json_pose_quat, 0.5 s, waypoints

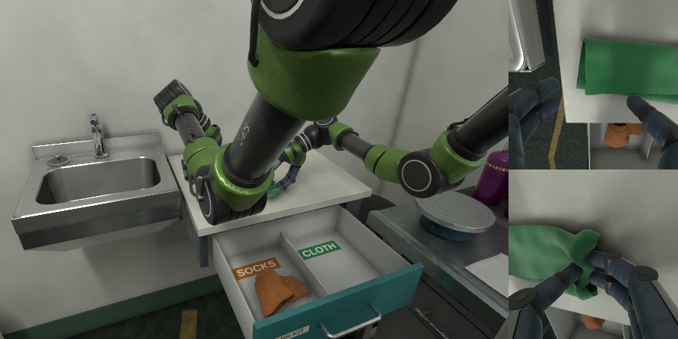R 618 -30 842, 4 39 -92, -9 -91 -39, 5, tips 0 -19 146, 12 3 148, -12 1 146. L 628 193 911, 0 0 -100, -8 -100 0, 72, tips 0 45 146, 12 -44 147, -12 -44 146. Base. Camera -132 389 1337, 81 -37 -46, -39 -92 4
{"right": {"position": [0.618, -0.030, 0.842], "rotation": [0.201, -0.978, 0.050, -0.008], "gripper": 0.005, "thumb": [0.000, -0.019, 0.146], "index": [0.012, 0.003, 0.148], "middle": [-0.012, 0.001, 0.146]}, "left": {"position": [0.628, 0.193, 0.911], "rotation": [0.002, 0.999, -0.042, 0.000], "gripper": 0.072, "thumb": [0.000, 0.045, 0.146], "index": [0.012, -0.044, 0.147], "middle": [-0.012, -0.044, 0.146]}, "base": [0.000, 0.000, 0.000]}

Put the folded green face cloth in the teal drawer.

{"right": {"gripper": 0.001, "thumb": [0.000, -0.008, 0.142], "index": [0.012, -0.007, 0.143], "middle": [-0.012, -0.004, 0.143]}, "left": {"position": [0.640, 0.196, 0.910], "rotation": [-0.001, 0.999, -0.049, 0.000], "thumb": [0.000, 0.046, 0.146], "middle": [-0.012, -0.045, 0.146]}, "base": [0.001, 0.000, 0.000]}
